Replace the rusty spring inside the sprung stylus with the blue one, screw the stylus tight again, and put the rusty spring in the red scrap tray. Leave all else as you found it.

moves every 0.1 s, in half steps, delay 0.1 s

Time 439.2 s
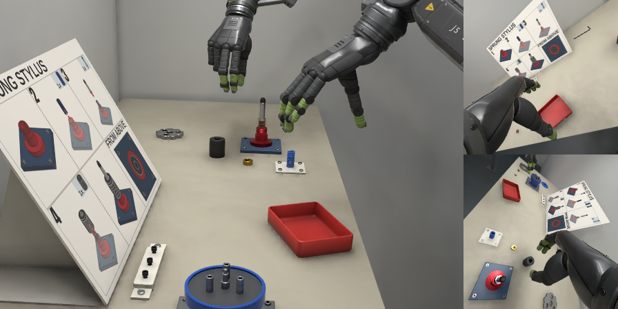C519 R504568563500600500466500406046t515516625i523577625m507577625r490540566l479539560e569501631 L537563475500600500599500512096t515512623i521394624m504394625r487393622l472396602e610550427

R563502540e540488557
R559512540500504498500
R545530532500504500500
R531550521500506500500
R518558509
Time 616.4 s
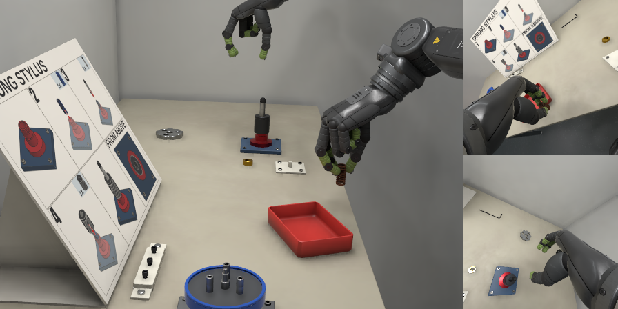C519 R509555578500600499408500540053t514513625i524580625m507580625r490540566l479539560e572505637 L546584481500600500599500511008t515465624i524444625m506441625r490457556l478458551e610530416

L462494449
L462496451
L462498451
L466506453
L473522463
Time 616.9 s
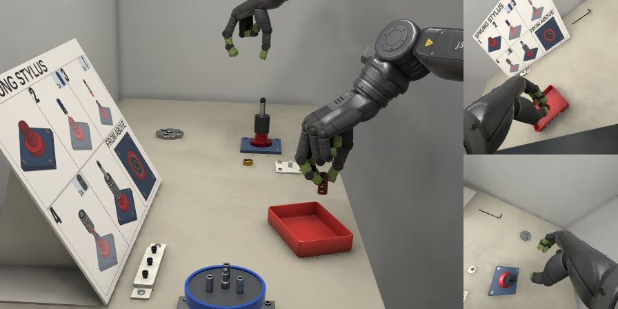C519 R509555578500600499408500540053t514513625i524580625m507580625r490540566l479539560e572505637 L538583471500600500599500511008t515465624i524444625m506441625r490457556l478458551e613527413

L481538475
L492546490
L498542498e498510502
L502532502e498510502
L502520500e498506502
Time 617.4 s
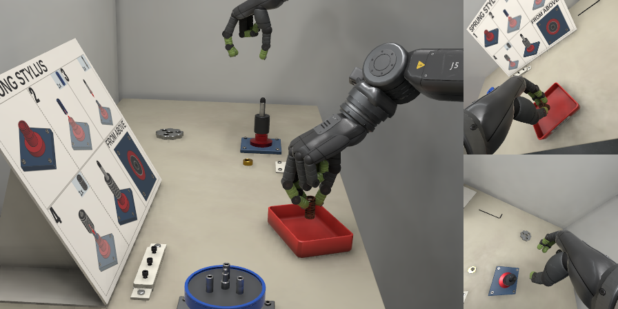C519 R509555578500600499408500540053t514513625i524580625m507580625r490540566l479539560e572505637 L532591464500600500599500511008t515465624i524444625m506441625r490457556l478458551e614529413

L502510500
hold
hold
hold
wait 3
L502496502
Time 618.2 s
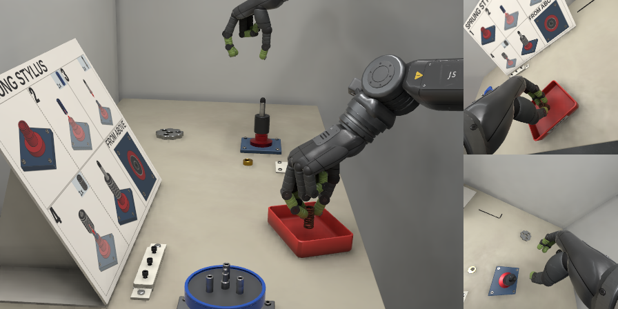C519 R509555578500600499408500540053t514513625i524580625m507580625r490540566l479539560e572505637 L532595464500600500599500511008t515465624i524444625m506441625r490457556l478458551e613530413

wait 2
L502502502
L502504502
L502508500
L502506500
L504506500
L504506502
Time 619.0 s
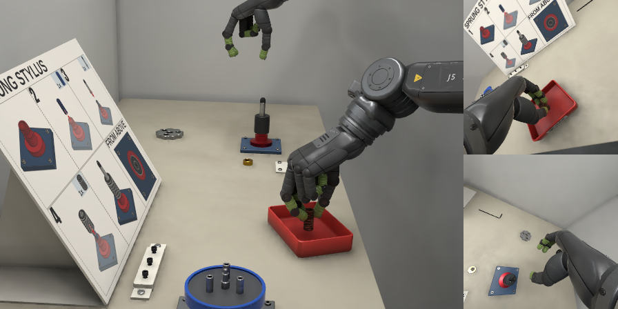C519 R509555578500600499408500540053t514513625i524580625m507580625r490540566l479539560e572505637 L532596464500600500599500511008t515465624i524444625m506441625r490457556l478458551e613531414

L502506500
L500506500
hold
L502500500
hold
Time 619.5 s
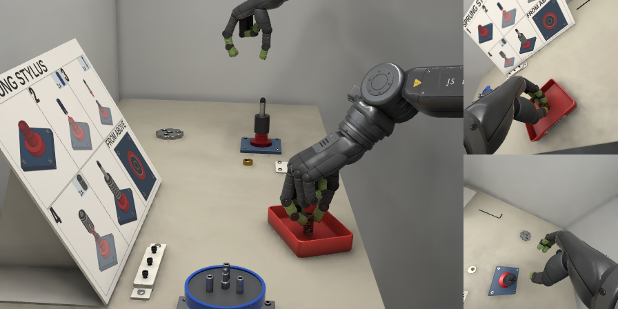C519 R509555578500600499408500540053t514513625i524580625m507580625r490540566l479539560e572505637 L532598464500600500599500511008t515465624i524444625m506441625r490457556l478458551e613531414

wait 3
L502500500
hold
hold
Lt500496498i500502499m500503499
Lt500499500i500500501m500500501
Lt500501500i500499500m500499500
Lt500501500i500498500m500498500
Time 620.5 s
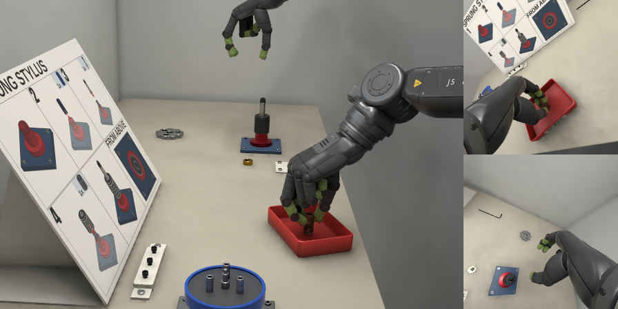C519 R509555578500600499408500540053t514513625i524580625m507580625r490540566l479539560e572505637 L532598464500600500599500511009t515466624i524443626m506441626r490457556l478458551e613532414

Lt500502500i500497499m500498499
Lt500503500i500496500m500497500
Lt500508500i500490500m500492500r500502503l500501503
Lt500511500i500487500m500489500r500501503
Lr500502507l501502506
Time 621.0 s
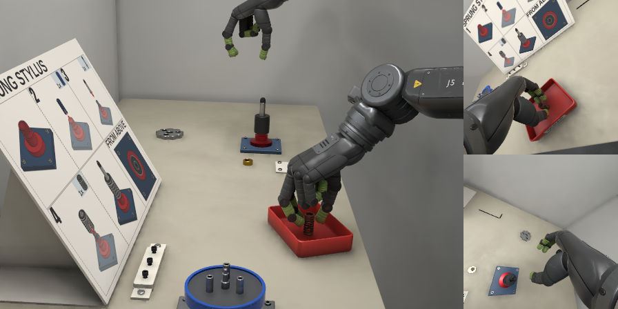C519 R509555578500600499408500540053t514513625i524580625m507580625r490540566l479539560e572505637 L532598464500600500599500511022t515472624i524436625m506434625r490458558l478459552e613532414

Lr500500504
Lr500501503l500500503
Lr500500502l500500502
hold
Lr500500502
Lr500500502l501500501
hold
Lr500501501
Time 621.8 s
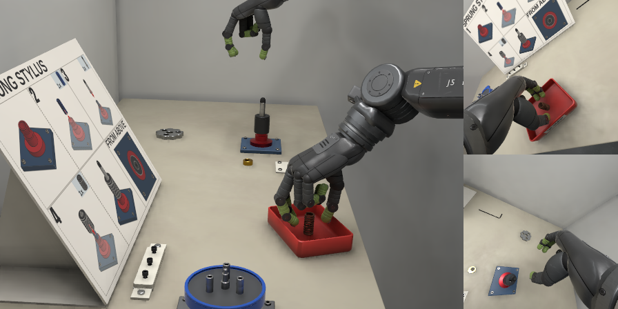C519 R509555578500600499408500540053t514513625i524580625m507580625r490540566l479539560e572505637 L532598464500600500599500511037t514479624i524428625m506427625r490459565l479461559e613532414

L502496500t501503500i500497500m500497500l500500501
L502490500t501509500i500491500m500491500
L502482500t500511500i500488500m500489500
L502472500t500509500i500491500
L502462500
L502450500
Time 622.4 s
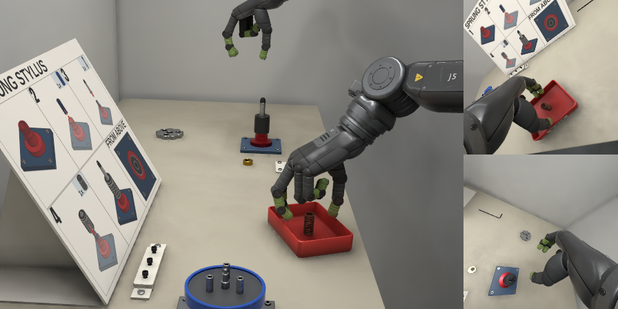C519 R509555578500600499408500540053t514513625i524580625m507580625r490540566l479539560e572505637 L532595464500600500599500511058t515490624i524416625m506417625r490460566l479461560e613531413

L502438500
L506434502
L512434504
L522438505
L532444505e512472486
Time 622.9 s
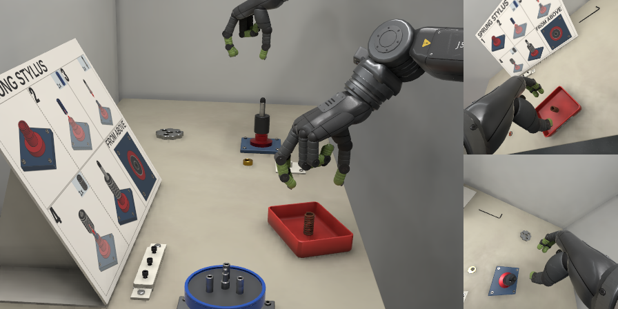C519 R509555578500600499408500540053t514513625i524580625m507580625r490540566l479539560e572505637 L533581464500600500599500511060t515491624i524416625m506416625r490460566l479461560e614526412

L542450507
L548454508
L554458508
L552460506
L546464506
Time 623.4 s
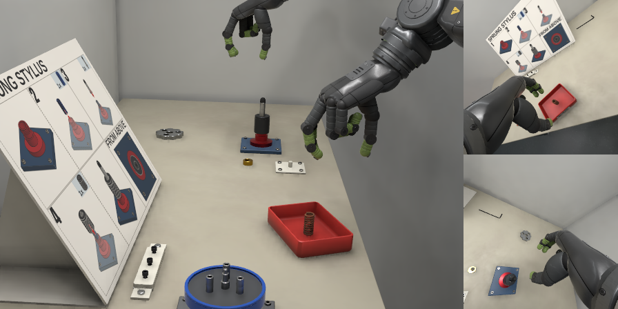C519 R509555578500600499408500540053t514513625i524580625m507580625r490540566l479539560e572505637 L544570466500600500599500512060t515491624i524416625m506416625r490460566l479461560e619520408

L536468505
L526476505
L518482505
hold
L506494502
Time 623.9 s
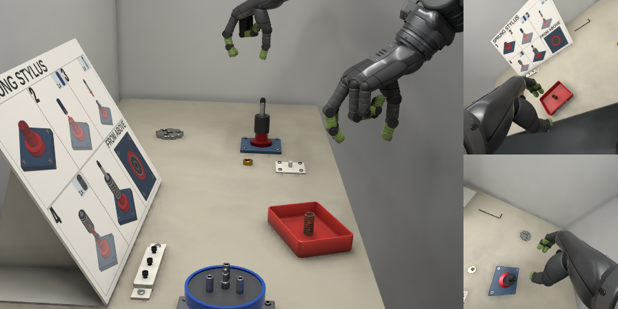C519 R509555578500600499408500540053t514513625i524580625m507580625r490540566l479539560e572505637 L550564467500600500599500511060t515491624i524416625m506416625r490460566l479461560e622518406

hold
hold
hold
hold
hold
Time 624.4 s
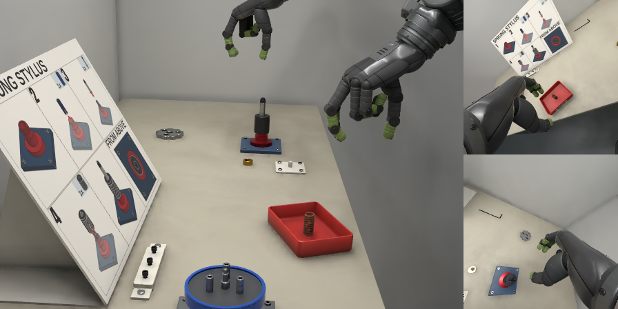C519 R509555578500600499408500540053t514513625i524580625m507580625r490540566l479539560e572505637 L550564467500600500599500511060t515491624i524416625m506416625r490460566l479461560e623518406

hold
hold
hold
hold
hold
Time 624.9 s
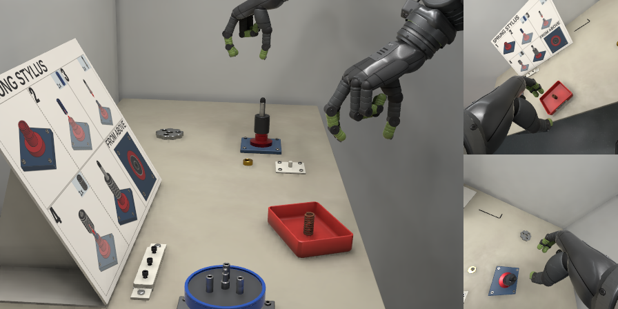C519 R509555578500600499408500540053t514513625i524580625m507580625r490540566l479539560e572505637 L550564467500600500599500511060t515491624i524416625m506416625r490460566l479461560e623518406

done
